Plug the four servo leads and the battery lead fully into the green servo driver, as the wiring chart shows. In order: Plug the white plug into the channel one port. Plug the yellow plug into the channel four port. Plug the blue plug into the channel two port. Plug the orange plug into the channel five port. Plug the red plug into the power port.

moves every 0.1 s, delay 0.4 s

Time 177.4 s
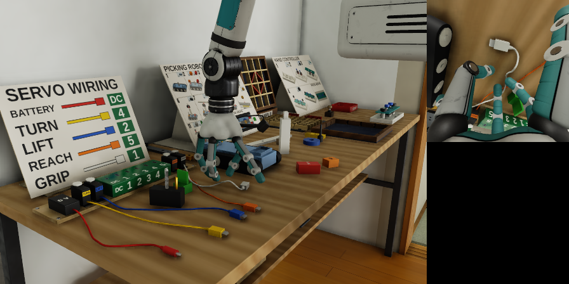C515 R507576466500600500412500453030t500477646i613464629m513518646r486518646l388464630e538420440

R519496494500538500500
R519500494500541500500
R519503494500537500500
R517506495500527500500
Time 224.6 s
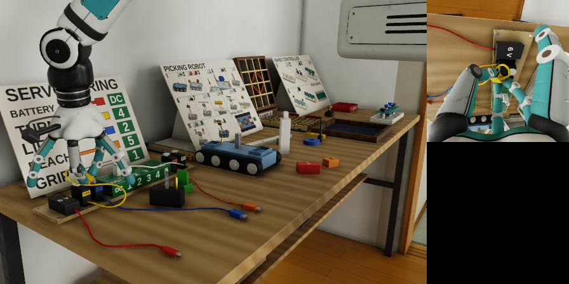C515 R437565430498599514487486598015t500484646i593469643m510512646r491512646l407470643e515437406

R494499496496477498500
R497499497497486499500
R500499499499494500500
hold
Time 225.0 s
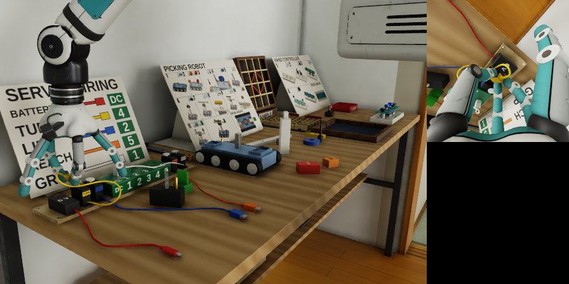C515 R431566427495600502435496576015t500484646i593469643m509512646r491512646l407470643e514442408

hold
R501499500
R502504500500499500500
R503508501
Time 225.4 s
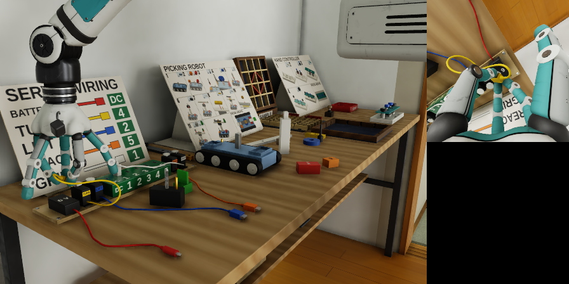C515 R429566426498600497419500559015t500484646i593469643m509513646r491512646l407470643e514446409

R503509502500499500500
R502508502
R503505503500499500500
R504501504
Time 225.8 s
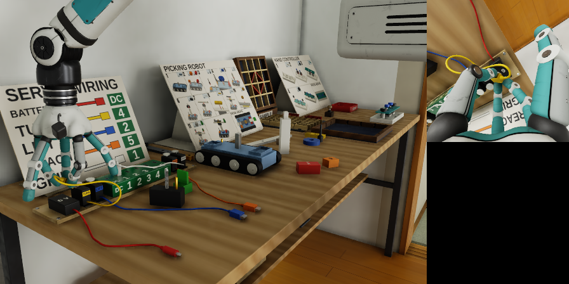C515 R430567426498600497419500558015t500484646i593469643m509513646r491512646l407470643e514447409

R505498504
R504496503
R503495503
R504495503
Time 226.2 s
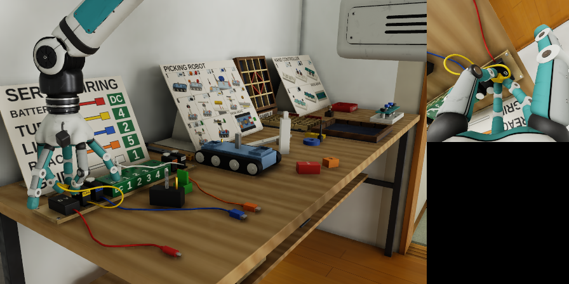C515 R430571428498600497418500557015t500484646i593469643m509513646r491512646l407470643e513450410

R505496504
R505496504
R505496504
R504496504t500504498m498496498
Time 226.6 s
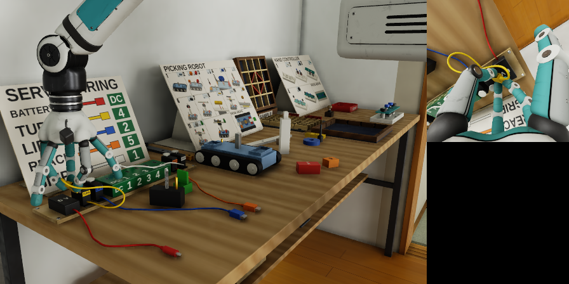C515 R431570429498600497418500557015t500484646i593469643m508513646r492513646l407470643e514448410

R505498504r501499499
R505499505
R505500505
R505500504
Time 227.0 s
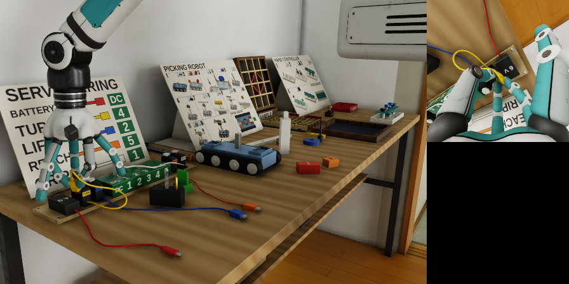C515 R433569431498600497418500558012t500485646i593469643m508513646r493510645l407470643e514446411

hold
R502499501
hold
hold
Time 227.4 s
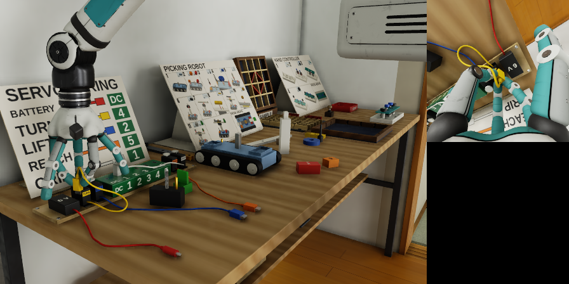C515 R434569433498600497418500557011t500486645i593469643m508513646r493509644l407470643e515445412

R501496498t500506497i502500500m497494497r502498499l498500500
R500492497t500514492i503499499m492488492r506492494l497499499
R500485499t500522485i501500500m488482486r510486489l499500500
R503480503t500523483i498501501m487480484r510486488l502501501
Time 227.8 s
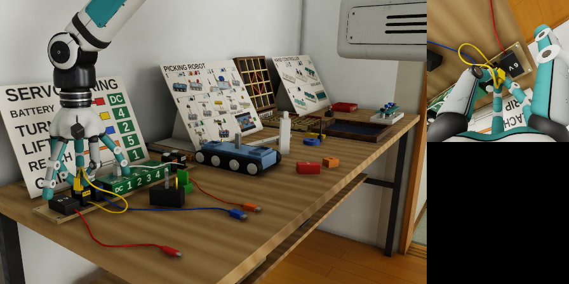C515 R434569433498600497418500557011t500486645i593469643m508513646r493509644l407470643e515445413

R508475512500502500500t500522484i496502502m487479484l504501502
R515472522500504500500t500516489i495502503m490483488r507494494l505501502
R521471534499506500500t500514492i495502502m491484490r506496496l505501502
R526474541499507499500
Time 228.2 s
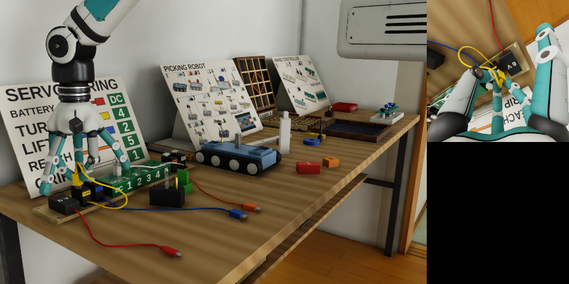C515 R434565433498600497418500557006t500489644i595469642m508514646r495504642l405469642e515443412

R530483548499508499500t500514491
R532492550499508499500
R532502550499508499500
R530509547500508499500
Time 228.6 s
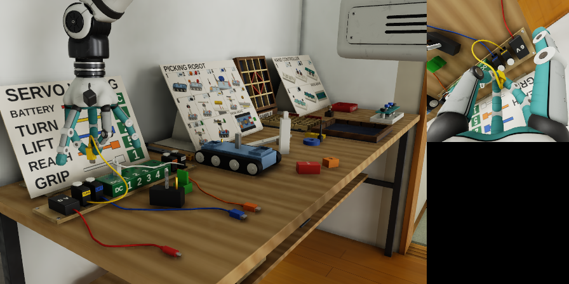C515 R439555441498600497421500562006t500489644i591471644m508514646r495503641l410470644e519432417

R525517539500507500500
R519521530500505500500
R513520519500503500500
R508516511500502500500
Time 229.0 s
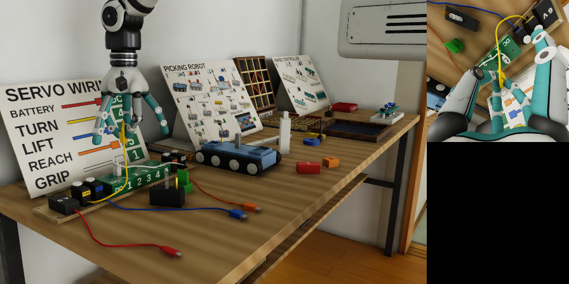C515 R454552465499600495430502572006t500489644i588471645m508514647r495503642l411471645e526428427

R504514504
R503513501
R502508500
hold
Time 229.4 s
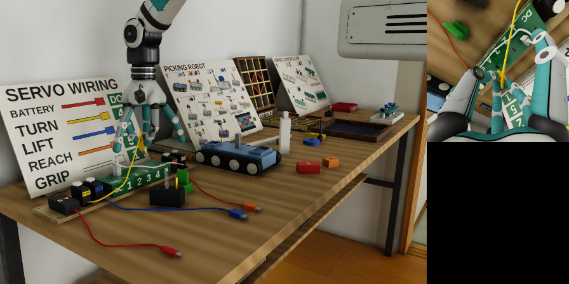C515 R460561476498600495435503576006t500489644i588471645m508514647r495503642l411471645e528433435

hold
R501498500
hold
Ri513495492l488496493
